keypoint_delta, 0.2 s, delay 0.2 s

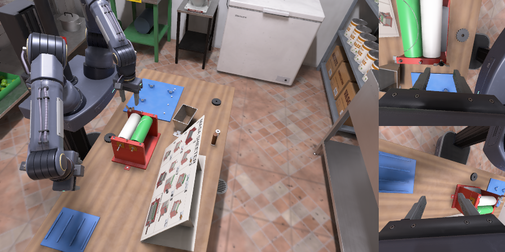R -306 728 427, -3 91 42, -7 -42 90, 72. L -200 745 818, 0 100 0, -96 0 28, 52. Base. Camera 933, 6 73 68, 100 -8 0

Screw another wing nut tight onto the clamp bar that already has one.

R500500500 L508499561499501500499501500
